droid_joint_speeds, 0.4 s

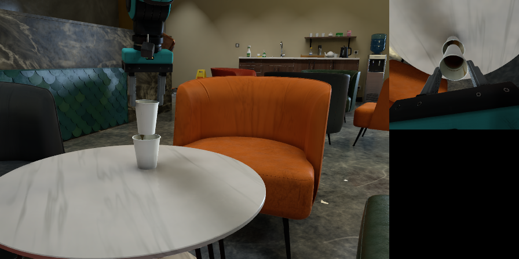R joints -1 40 67 0 62 1, 1057 17 723, 18 0 -98, 0 100 0, 56. Camera 297 189 818, 91 -36 -21, -36 -93 1

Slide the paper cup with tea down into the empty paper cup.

[0.00, 0.05, 0.07, 0.00, -0.12, 0.00, 0.50]
